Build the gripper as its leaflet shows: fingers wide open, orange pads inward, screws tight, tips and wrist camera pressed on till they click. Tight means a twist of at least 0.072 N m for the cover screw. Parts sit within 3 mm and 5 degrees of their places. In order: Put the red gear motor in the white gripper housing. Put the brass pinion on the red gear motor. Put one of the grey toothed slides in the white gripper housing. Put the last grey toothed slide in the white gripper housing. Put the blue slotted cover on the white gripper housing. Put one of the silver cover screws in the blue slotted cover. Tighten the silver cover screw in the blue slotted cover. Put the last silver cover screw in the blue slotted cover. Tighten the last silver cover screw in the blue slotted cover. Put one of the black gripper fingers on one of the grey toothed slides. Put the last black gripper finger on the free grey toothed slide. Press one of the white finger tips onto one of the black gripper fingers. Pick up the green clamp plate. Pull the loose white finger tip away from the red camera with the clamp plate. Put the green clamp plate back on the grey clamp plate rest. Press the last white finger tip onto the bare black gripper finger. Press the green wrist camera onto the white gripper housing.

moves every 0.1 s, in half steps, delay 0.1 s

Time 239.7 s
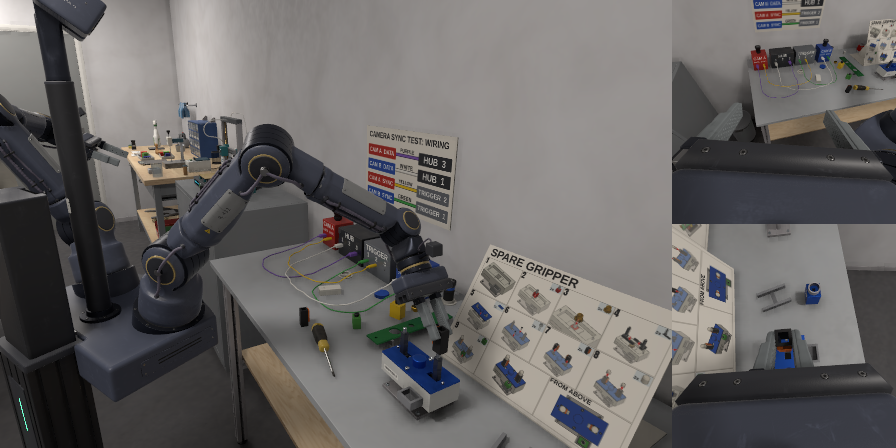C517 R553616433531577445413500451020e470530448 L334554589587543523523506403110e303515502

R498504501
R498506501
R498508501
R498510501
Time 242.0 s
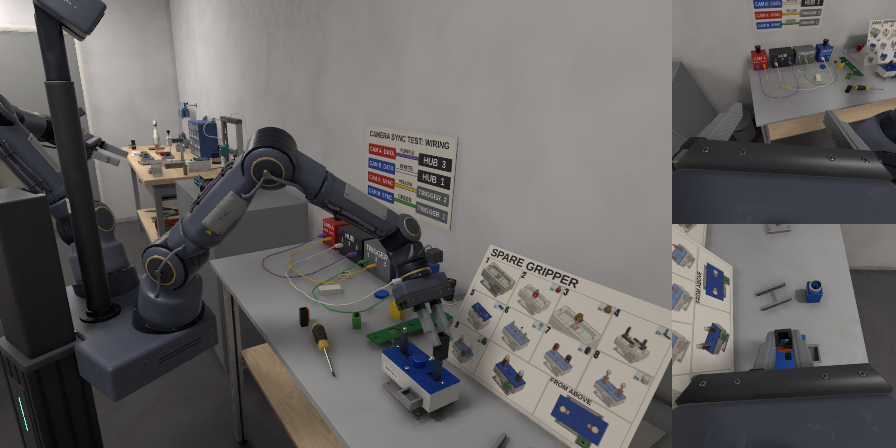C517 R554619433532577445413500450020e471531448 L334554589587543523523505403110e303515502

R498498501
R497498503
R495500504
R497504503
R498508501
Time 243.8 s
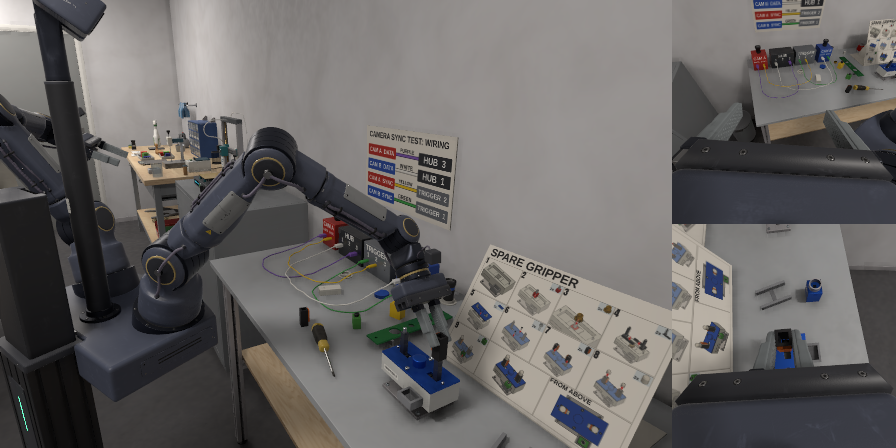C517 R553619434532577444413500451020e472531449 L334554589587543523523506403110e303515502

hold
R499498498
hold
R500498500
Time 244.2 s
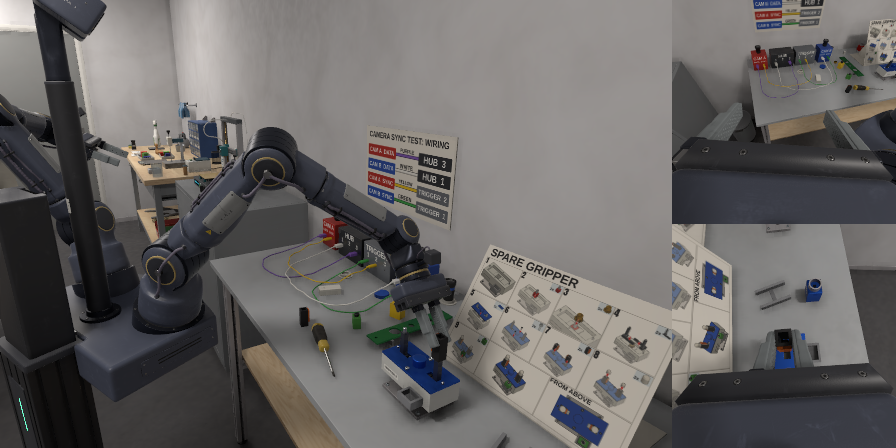C517 R553619433532577444413500451020e472531449 L334554589587543523523506403110e303515502

R501498502
hold
R499498503
R496498501
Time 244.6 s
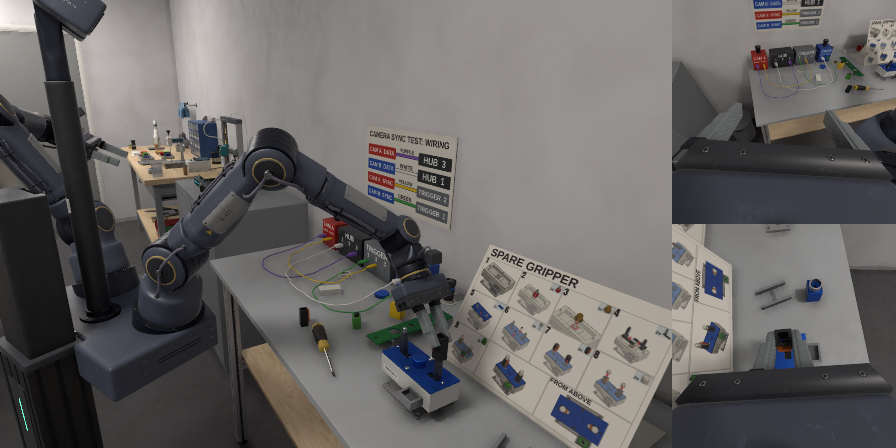C517 R553619434531577444413500451020e472531449 L334554589587543523523506403110e303515502

hold
R497498499
R497498497
R499498496
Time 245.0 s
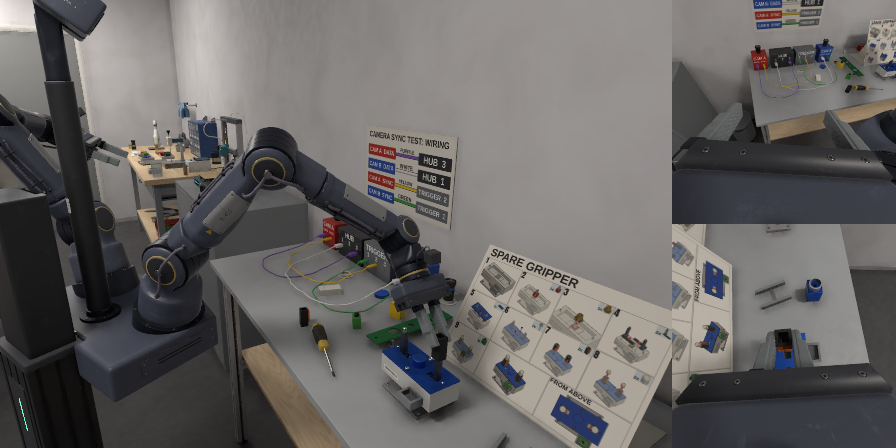C517 R553619434532577444413500451020e472531449 L334554589587543523523506403110e303515502

hold
R500498500
hold
hold
R498500501
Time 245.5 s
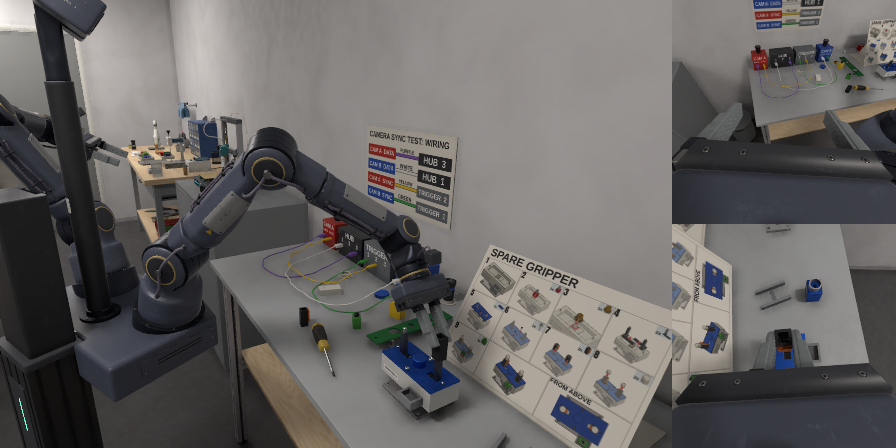C517 R553619433532577444413500451020e472531449 L334554589587543523523506403110e303515502

R498502501
R498504501
R500504500
R500506500
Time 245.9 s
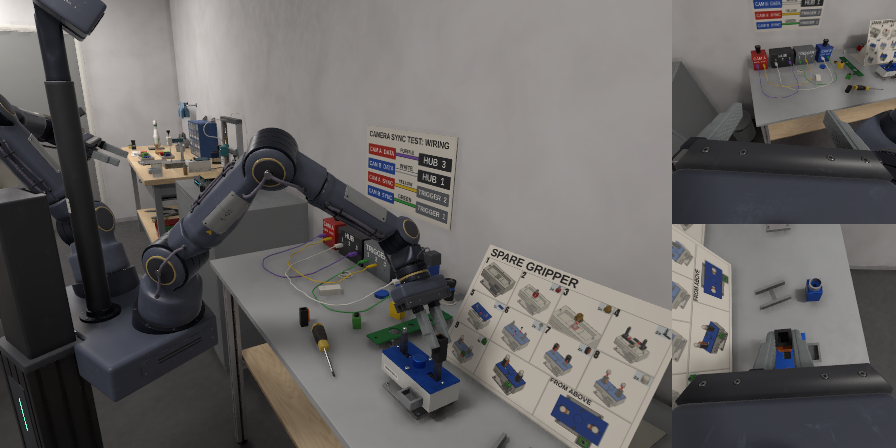C517 R553620433532577444413500451020e472531449 L334554589587543523523506403110e303515502

R498508501
R498508501
R498508501
R498508501
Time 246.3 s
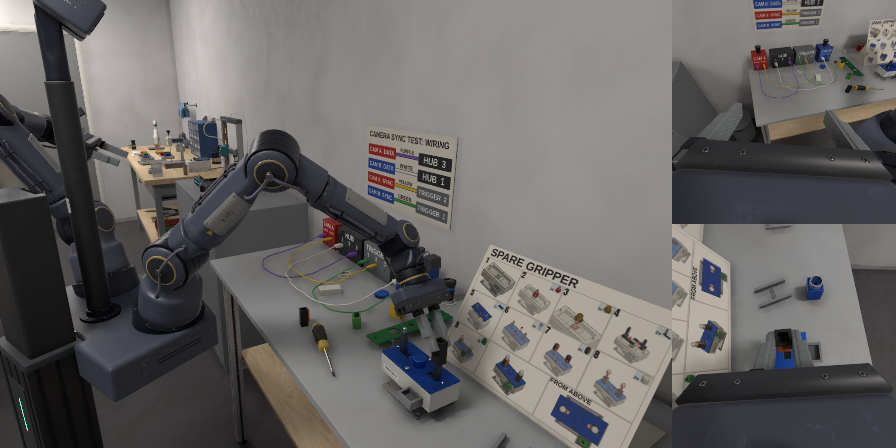C517 R553622434532577444413500451020e473532449 L334554589587543523523506403110e303515502

R498510501
R498510501
R498510501
R498510501
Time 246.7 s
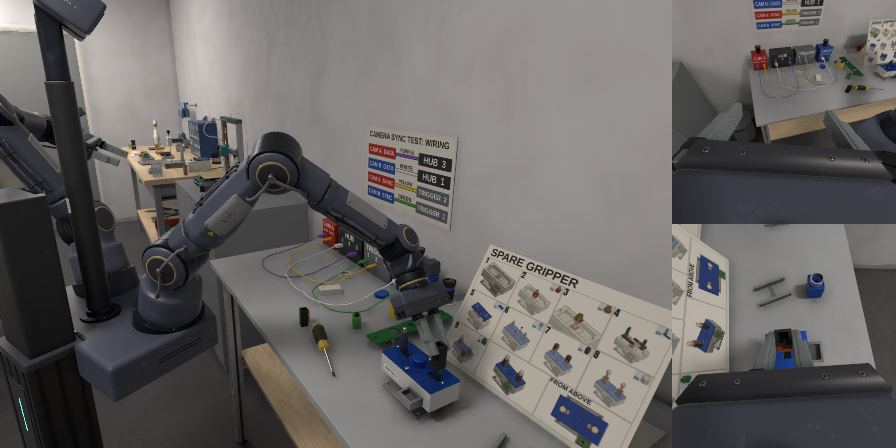C517 R553624434532577444413500451020e474533449 L334554589587543523523506403110e303515502

R500510500
R500508500
R498508501
R498508501
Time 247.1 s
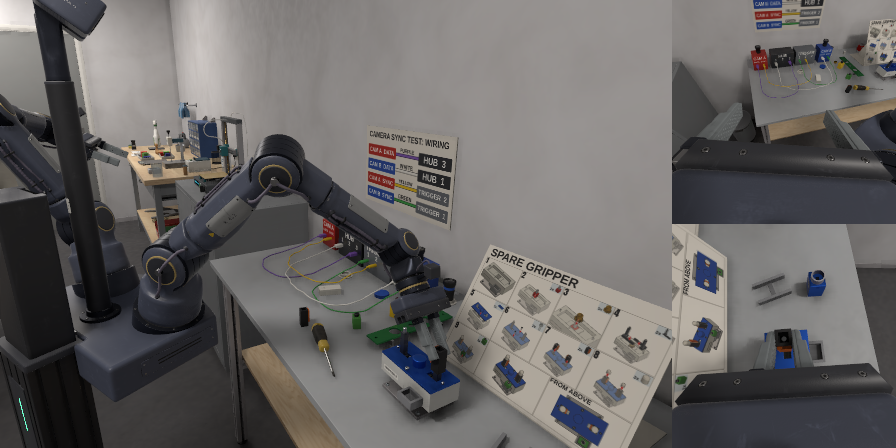C517 R553627434532577444413500451020e475534449 L334554589587543523523506403110e303515502

R497510499
R497510499
R498510501
R498510501
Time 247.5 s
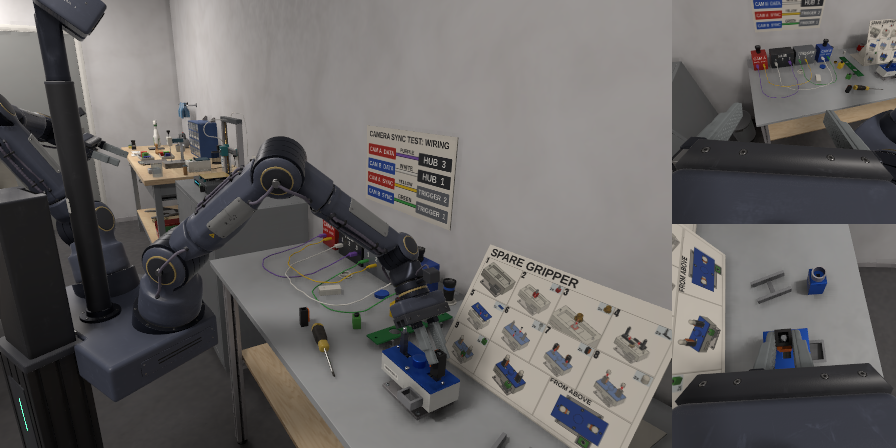C517 R553629434532577444413500451020e475535449 L334554589587543523523506403110e303515502

R498508501
R498508501
R498508501
R498508501
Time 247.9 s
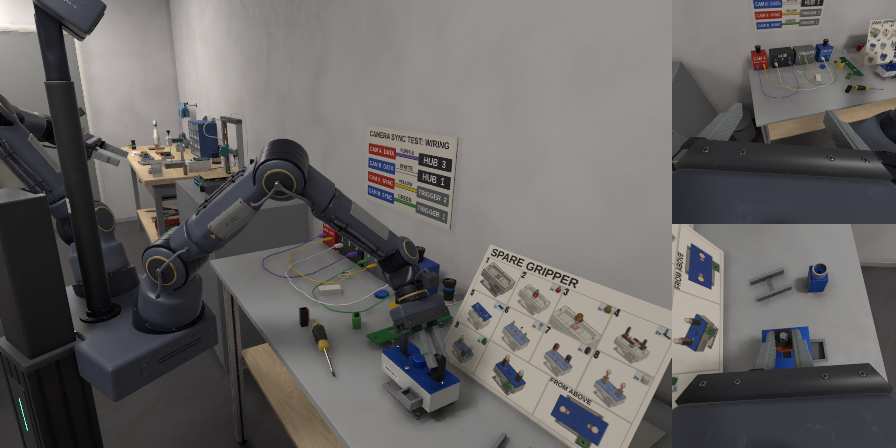C517 R553631434532577444413500451020e476536449 L334554589587543523523506403110e303515502

hold
R500498500
hold
hold
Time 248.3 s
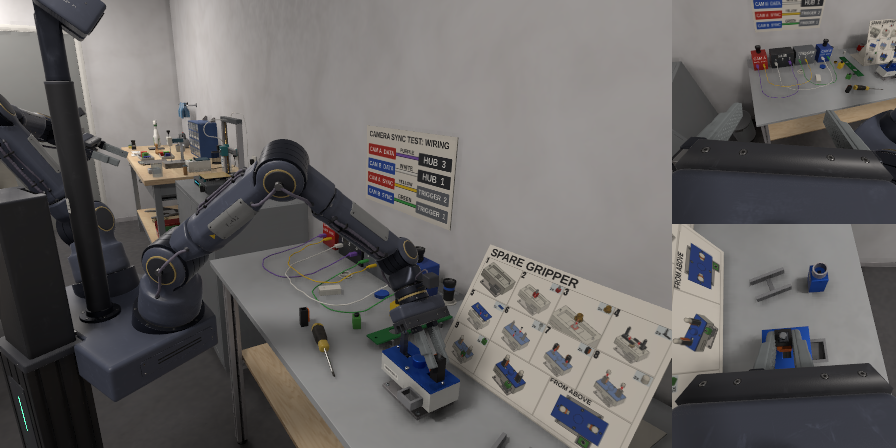C517 R553631434532577444413500451020e477537449 L334554589587543523523506403110e303514502

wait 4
R497498499
R499498498
hold
R500498496
hold
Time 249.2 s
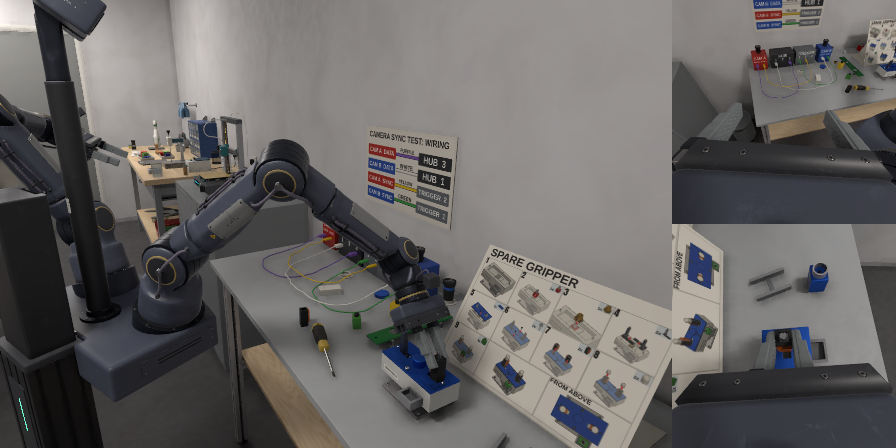C517 R553631433531577445413500451020e477537449 L334554589587543523523506403110e303515502

R502498495
R502498493
R500498500500500500500
hold
hold
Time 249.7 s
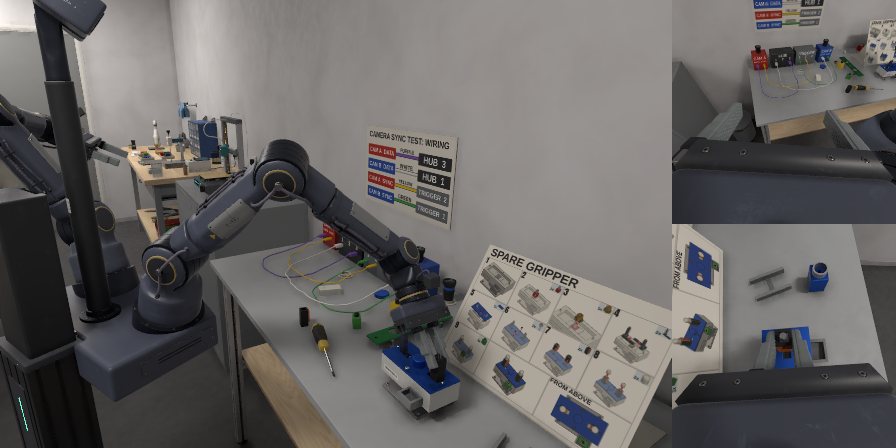C517 R553631433531577445413500451020e477537449 L334554589587543523523505403110e303515502

R499498498
hold
hold
R499500498497500499514
R499498498497500499513
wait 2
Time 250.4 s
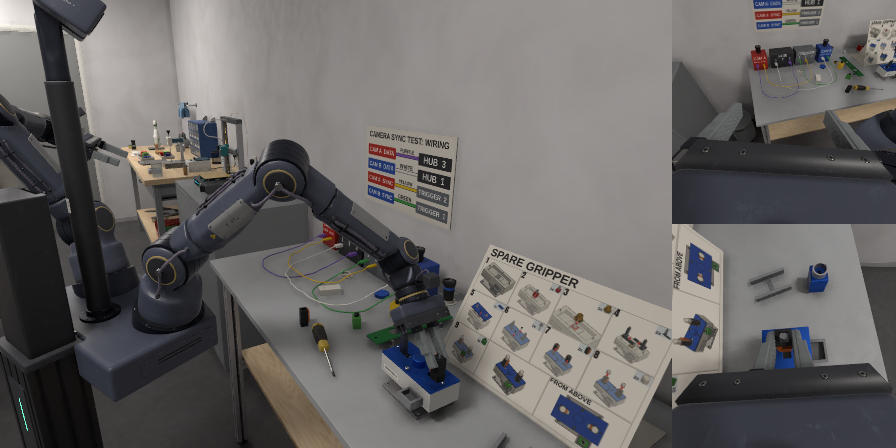C517 R553631434531577444413500451020e477537449 L334554589587543523523505403110e303515502

R497500499
hold
hold
hold
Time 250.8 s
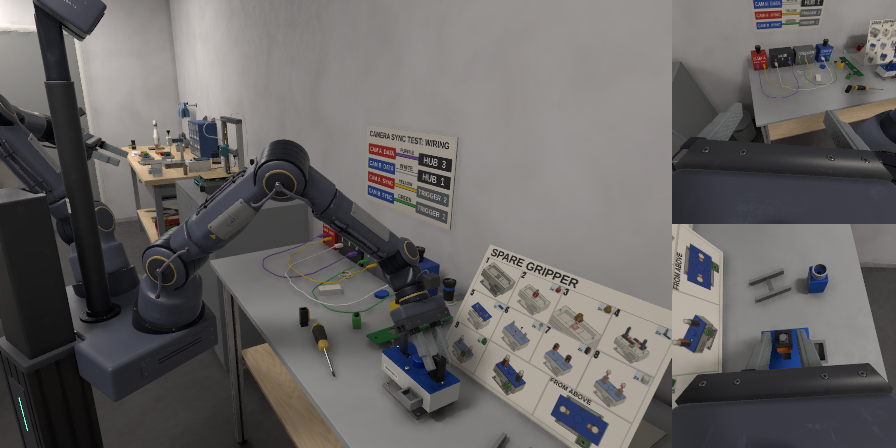C517 R553632433531577444413500451033e477537449 L334554589587543523523506403110e303515502

R498478501
R497454503
R492428507500494500500
R488420513500486500500
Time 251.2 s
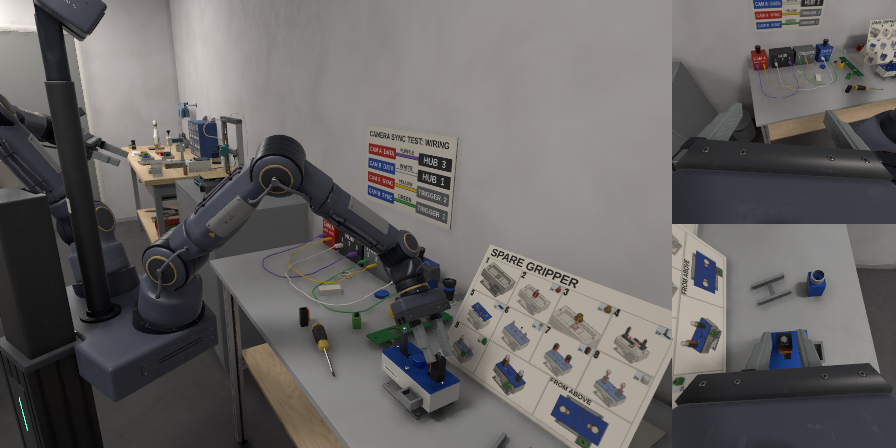C517 R553626434532577444413500450033e475535449 L335554589587544523523506403110e303515502

R488444509e466474483
Re487502466
Re500518460
Re502520461
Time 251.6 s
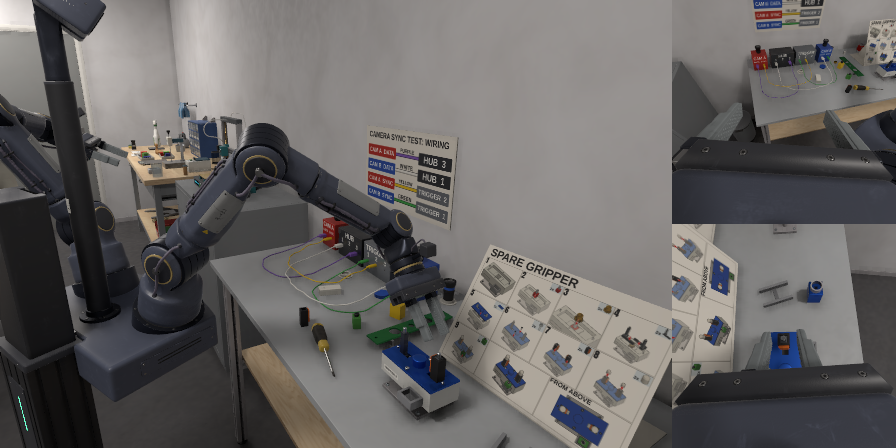C517 R551616435535577446416500445033e468529446 L334554589587543523522505403110e303515502

Re502524459
Re501526457
Re503530456
Re503534456
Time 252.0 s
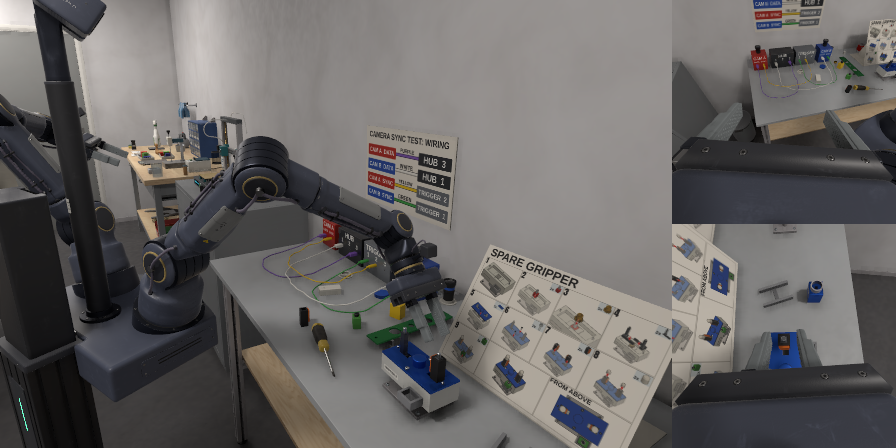C517 R552617435535577446416500445033e469534437 L334554589587543523522505403110e303515502

Re504540454
Re505544456
R500498500e505548456
Re505552457
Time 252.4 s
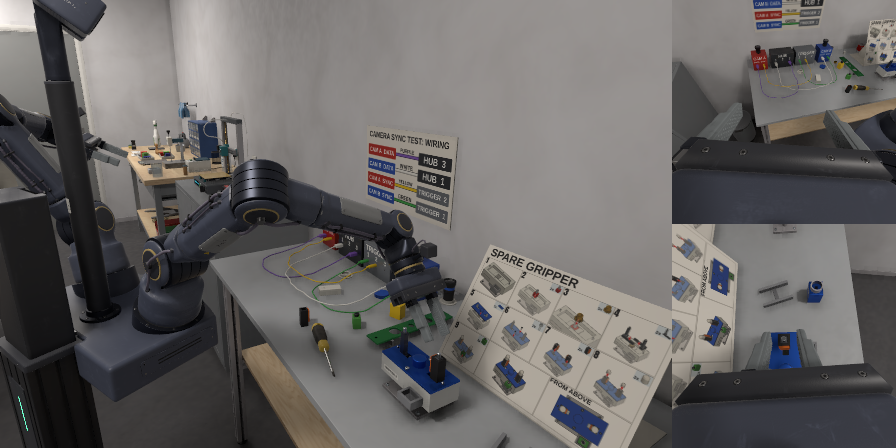C517 R552617435535577446416500445033e470542428 L334554589587543523522506403110e303514502

R499498503500500500500e506556459
Re507562461
Re509568467
Re508570471
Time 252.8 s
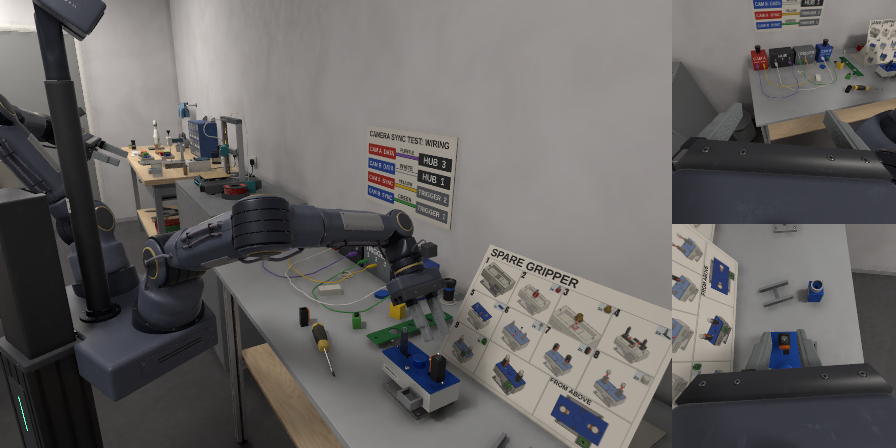C517 R552616435535577446416500445033e471554419 L334554589587543523522505403110e303514502

Re511572477
Re509574479
Re510574486
R498500501500500500533e509576490
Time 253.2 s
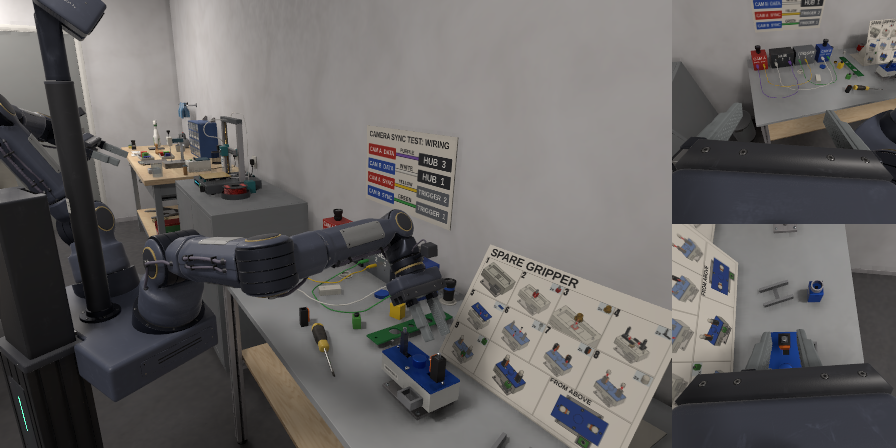C517 R552616435535577447416500445033e473569414 L334554589587543523522506403110e303514502

R491494510500490500500e498544488
R477486525500474500500e479506478
R466484536500466500500
R463492539500462500500
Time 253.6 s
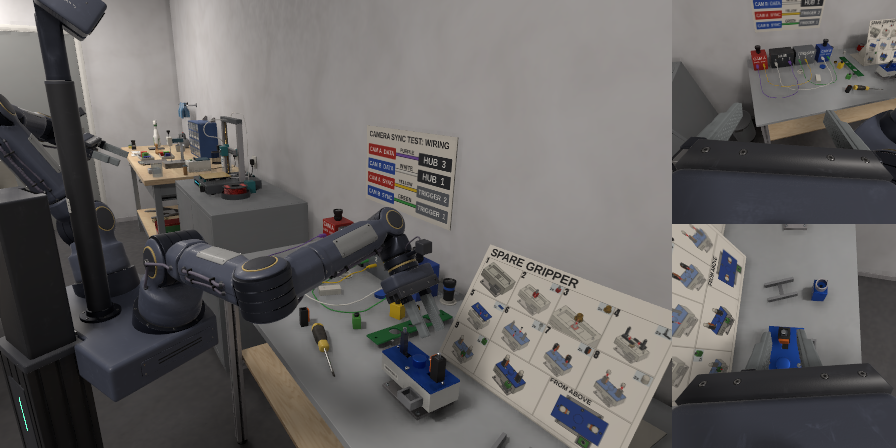C517 R549615438541577451423500436038e473578411 L335554589587544523522506403110e303514502

R465500539503462501500
R465504539503462501500
R465504539501462502500
R464506541501462502500
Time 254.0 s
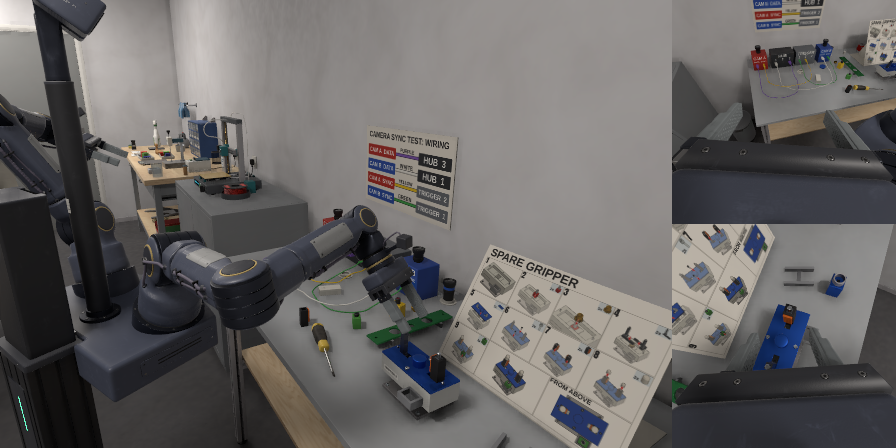C517 R542615446552578465444500417066e466578405 L334554589587544523523506403110e303514502

R466506540503462501500e475530479
R465506539503462501500e476534481
R465504539501462502500e477524483
R465504539501462502500e475514484
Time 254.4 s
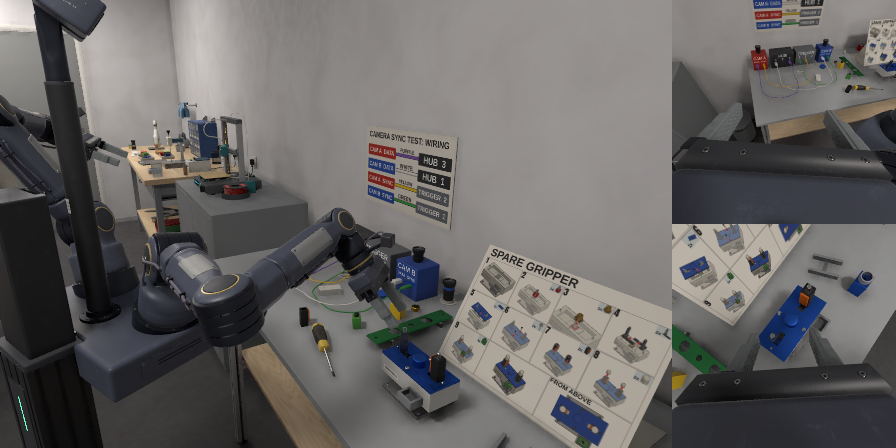C517 R534616455559579481469501405066e460582401 L334554589587544523523506403110e303515502

R466506540501462502500e478518487
R464506541501462502500
R466504540501462502500
R465506539501462502500
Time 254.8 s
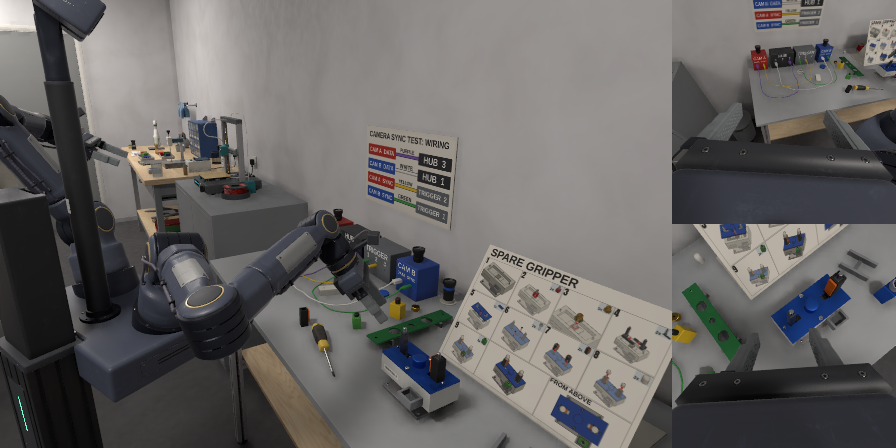C517 R527618463561579498496500400066e455585397 L334554589587543523523506403110e303515502

R466508540501460502500
R465508539501462502500
R466508540501462502500
R466508540501462502500e490522497
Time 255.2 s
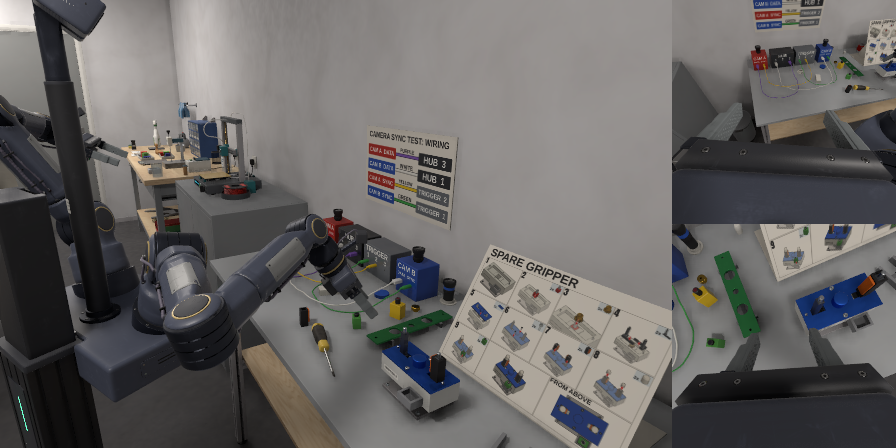C517 R520619471558580515524501403066e451588395 L334554589587543523523506403110e303515502

R466510540501462502500e493528498
R466510540501462502500
R465512539499462503500
R466512540498460501500
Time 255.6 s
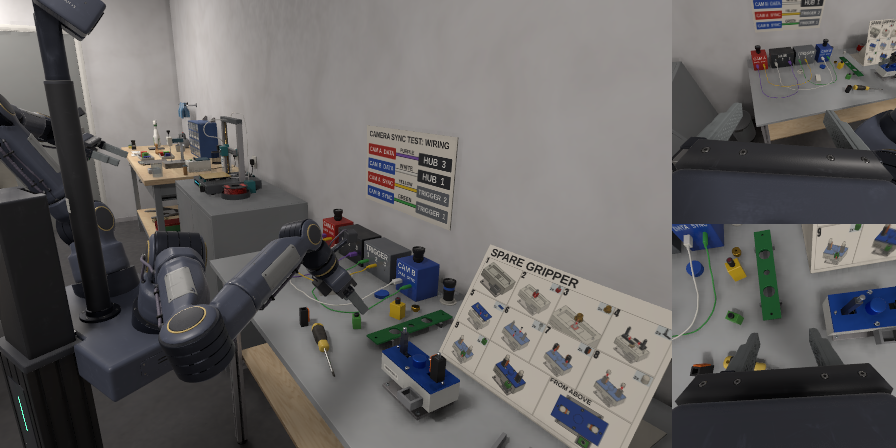C517 R513621479551581530550501413066e449593394 L334554589587543523523506403110e303514502

R466514540500460500500
R465514539501462502500
R465516539499464503500e512522508
R468514540498464501500
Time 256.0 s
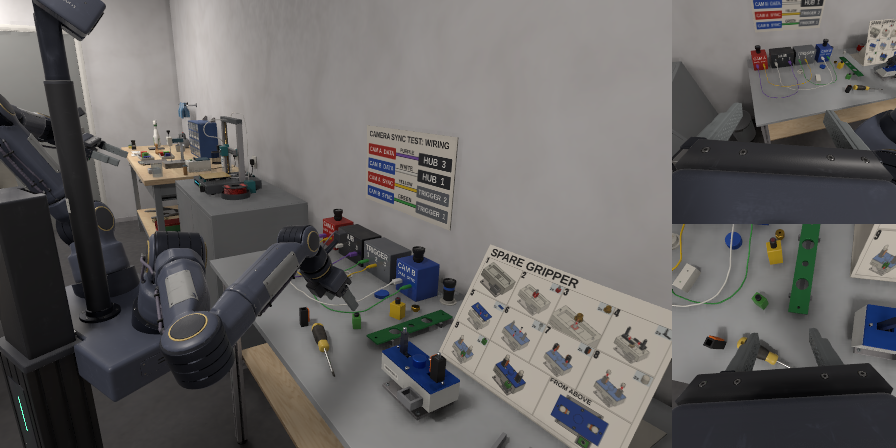C517 R505625487540581543572501431066e449596394 L334554589587543523523506403110e303514502

R466514540498462501500
R463514539500460500500
R465514539501462502500
R465516539499462503500e525520516
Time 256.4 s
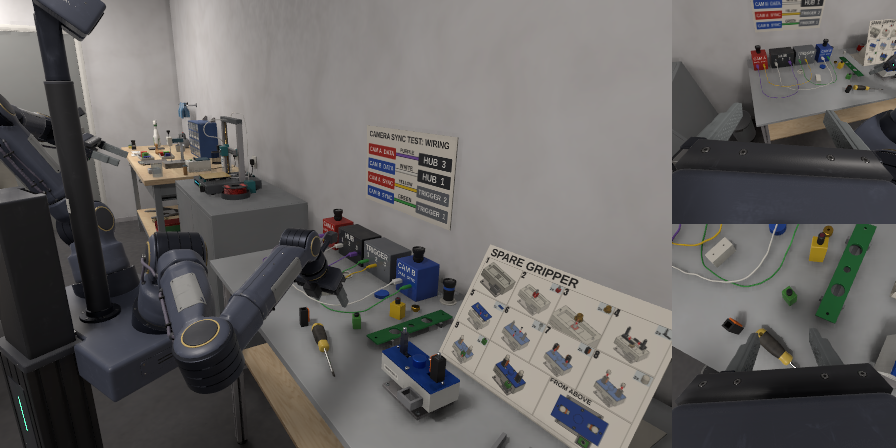C517 R498628495526582551589500454066e452600396 L334554589587543523523506403110e303514502

R468516540498462501500
R468516540498464501500
R465514539498462501500
R465516539498462501500
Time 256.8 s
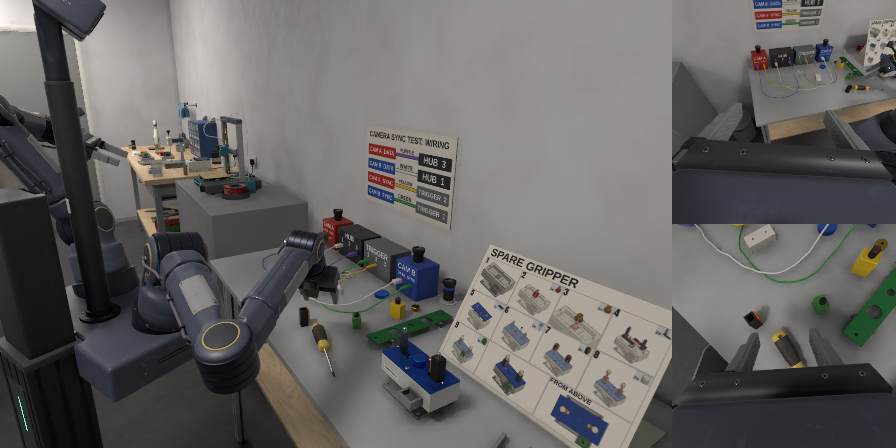C517 R491631504511583555598501480066e458603400 L334554589587543523523506403110e303515502

R465516539500462500500
R465518539500464500500e534504528
R467518538497464499500
R471520532497468499500
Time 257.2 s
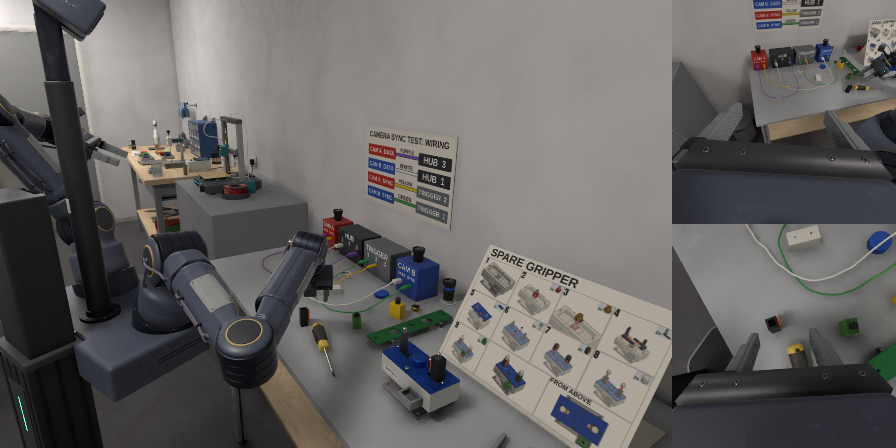C517 R484635512495583556600501507066e465604405 L334554589587543523523506403110e303515502

R479520523500478500500
R486522514500486500500
R494516507
R497508503500498500500
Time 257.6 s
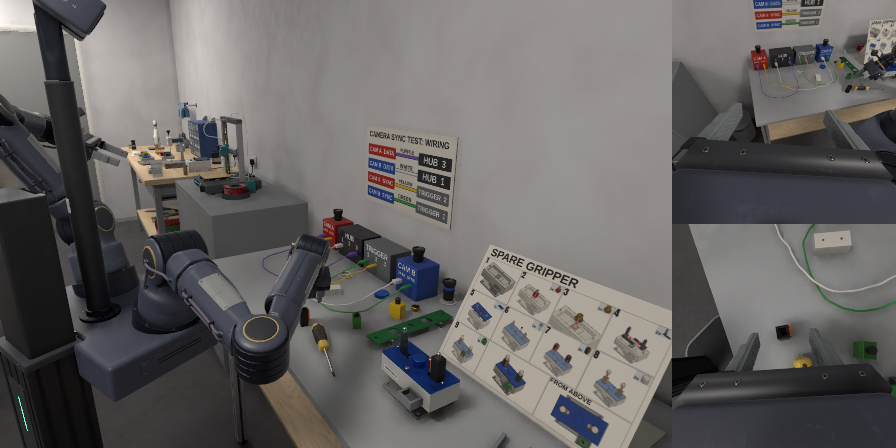C517 R480640516487584553598501522066e470606410 L334554589587543523523505403110e303514502

hold
hold
R500500500500498500474
R500510504500494500500
R496520508500490500500
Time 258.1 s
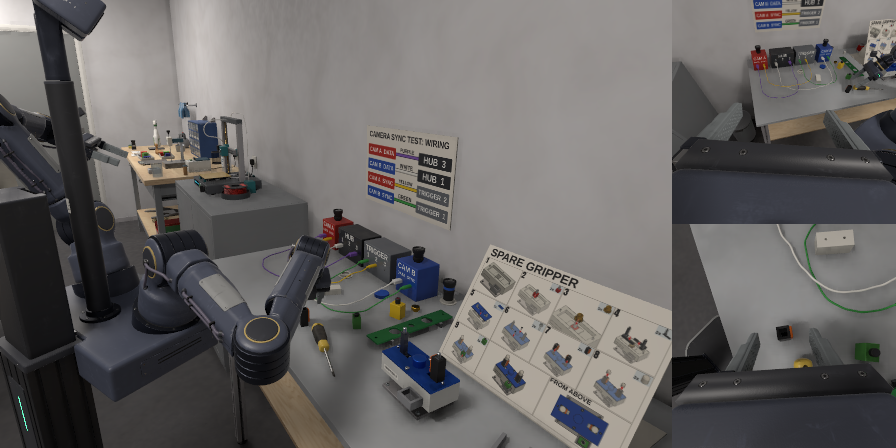C517 R480640516487583554597501523066e470607411 L334554589587543523523506403110e303514502

R496530512500490500500
R496536512500492500500e505524513
R495534510500494500500e502526512
R496526508e501516508
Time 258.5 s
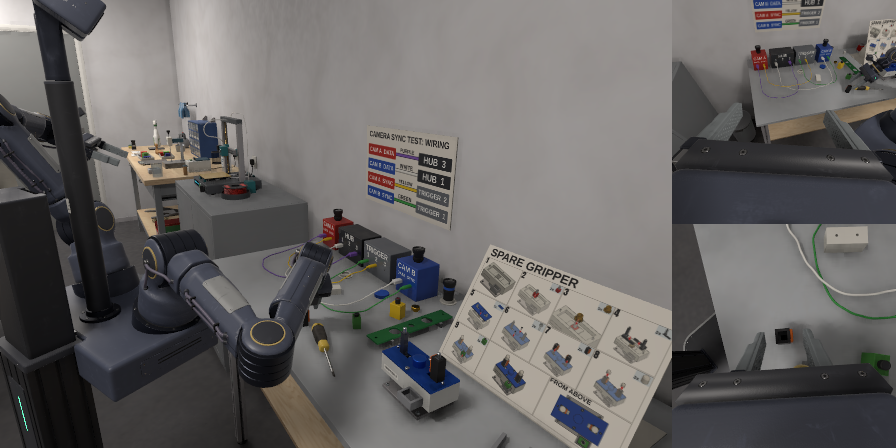C517 R480646519483583553596501529042e471610413 L334554589587543523523505403110e303515502

R498516505e500510504
R499510503e499506503
Re499506503
R498502501
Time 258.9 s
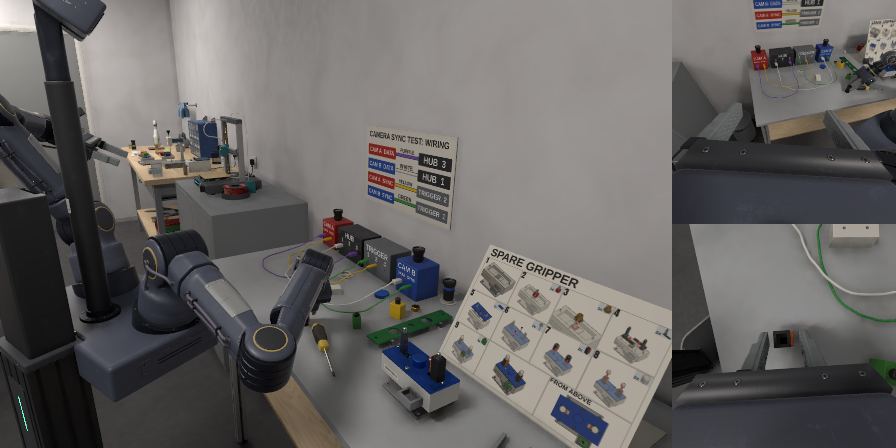C517 R479651520483583552595501531040e471613414 L334554589587543523523506403110e303515502

hold
hold
R500498500500500500460
hold
hold
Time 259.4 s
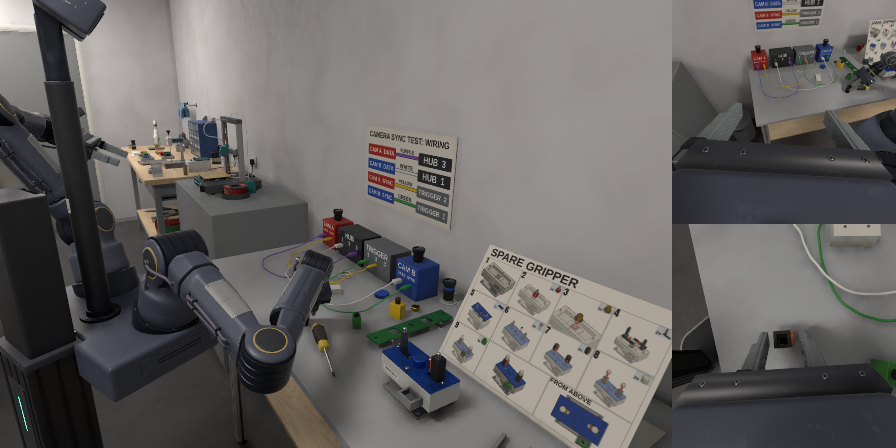C517 R479651520483583552595501531040e471614414 L334554589587543523523506403110e303515502

hold
hold
hold
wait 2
R498478501
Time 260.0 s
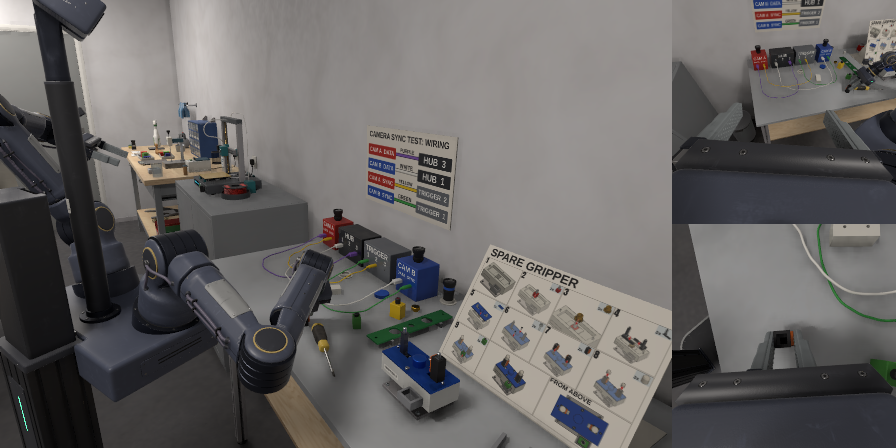C517 R479651520483583552595501531024e471614414 L334554589587543523523506403110e303515502

R499454498499502498500
R502428495499506498500
R505410492500512500500e509452495
R507398491501516502500
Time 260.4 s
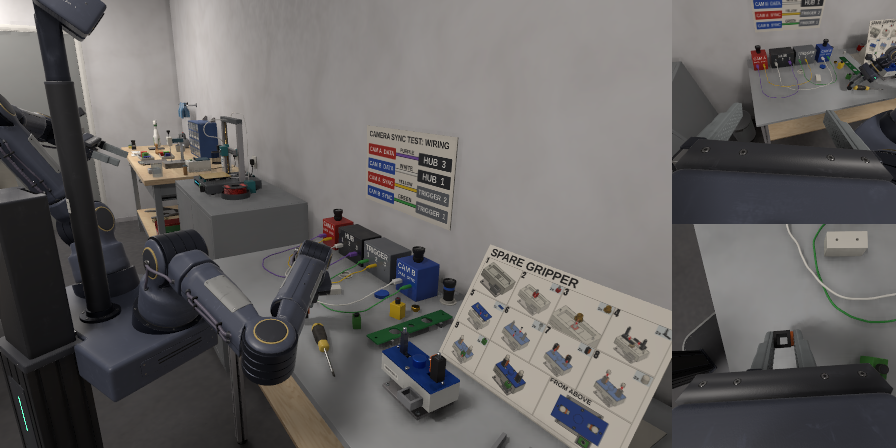C517 R480642519485584553596500529024e473608413 L334554589587543523523506403110e303515502

R511394485501518502500
R522398473500524500500e490436480
R535406457500530500500e477448472
R547432442501534502500 Le500500500
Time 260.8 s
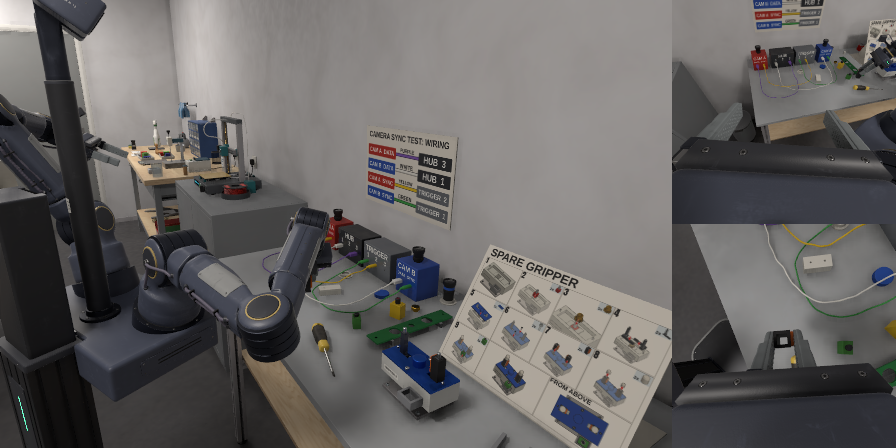C517 R483621515492584554599500515024e473595411 L334554589587543523522505403110e303514502

R556456432501538502500
R562474426500540500500
R564486420500540500500e447496462
R565494422500538500500e452502469
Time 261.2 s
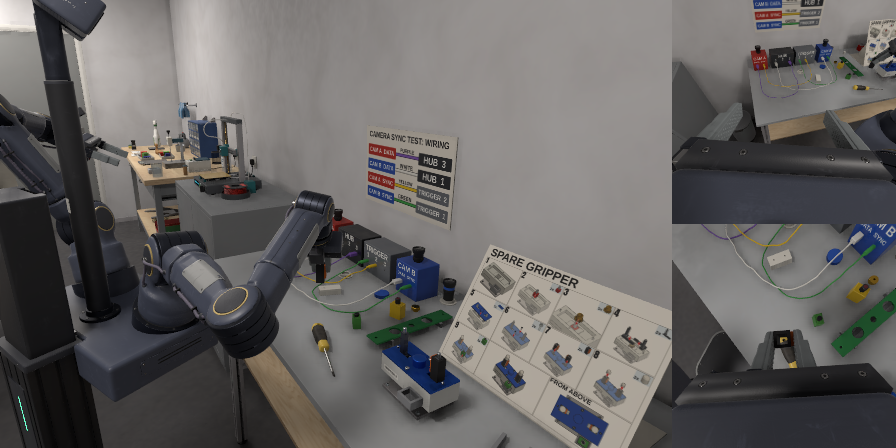C517 R494610502506583555599501488024e463589402 L334554589587543523522506403110e303514502

R560498426500538500500e459500475
R561500428497538499500
R559500429497538499500
R556504432500540500500
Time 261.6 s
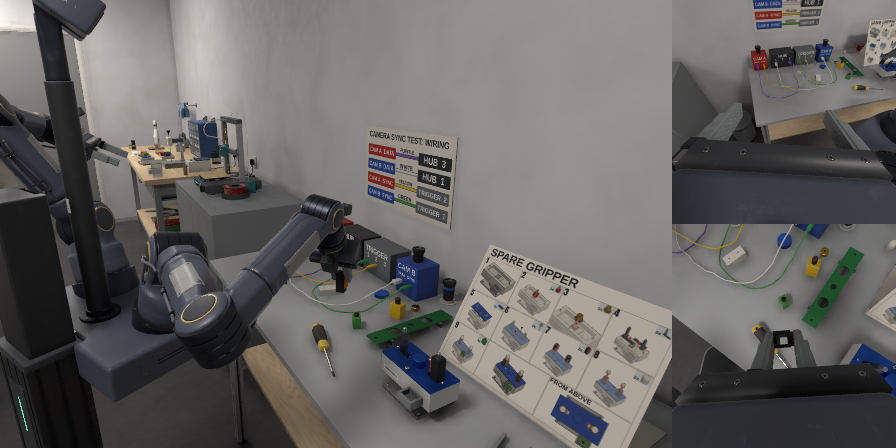C517 R507609486520584551592501461024e454589396 L334554589587543523522506403110e303514502

R552506434500540500500
R553506435499538498500
R552506438499538498500e485494495
R552504438500538500500e487496494
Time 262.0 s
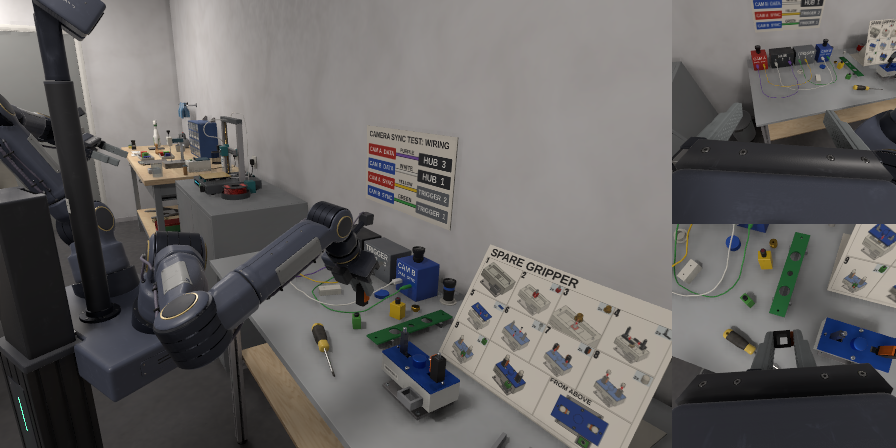C517 R519610472534584543578501437024e448586393 L334554589587543523522506403110e303514502

R550500439500538500500e490492495
R545498443498534501500e495488498
R536498454497528499500
R526506471499520498500
